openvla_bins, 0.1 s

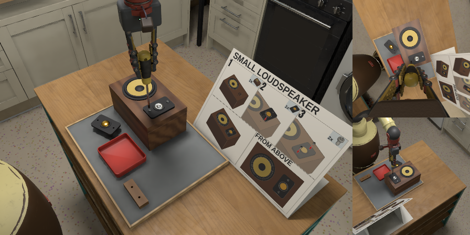R -83 -138 799, 0 67 74, 94 -25 22, 30. Camera 803, 0 -67 -74

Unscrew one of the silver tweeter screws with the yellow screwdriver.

129 128 128 128 158 161 41
